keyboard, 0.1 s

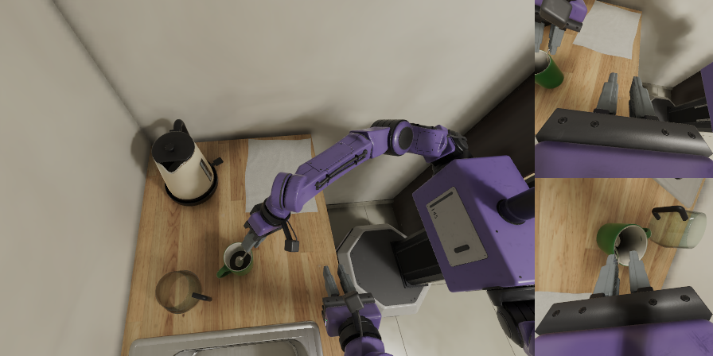R -41 676 160, -43 84 -33, -69 -54 -48, 20. L 149 601 75, -8 57 82, 100 0 9, 22. Camera 1724, 0 89 46, 100 0 0

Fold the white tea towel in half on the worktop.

R> d6 r10 w6
